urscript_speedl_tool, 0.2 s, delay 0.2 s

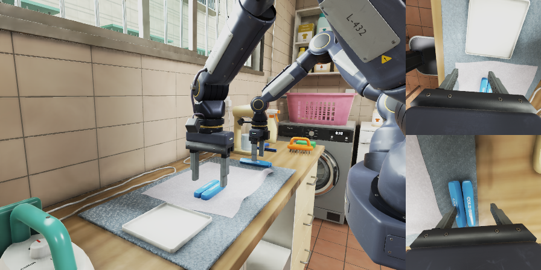R 241 268 1033, 1 100 0, 53 0 85, 80. L 17 211 586, 0 100 0, -86 0 51, 70. Base. Camera 305, 0 17 99, 100 -1 0

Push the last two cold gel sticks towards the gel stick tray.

speedl(in_tool([0.001, 0.007, 0.000, 0.00, 0.00, 0.00]), a=5) # right
rq_move(69) # right
speedl(in_tool([0.000, 0.000, 0.000, 0.00, 0.00, 0.00]), a=5) # left
rq_move(92) # left
set_base([0.000, 0.000, 0.00])
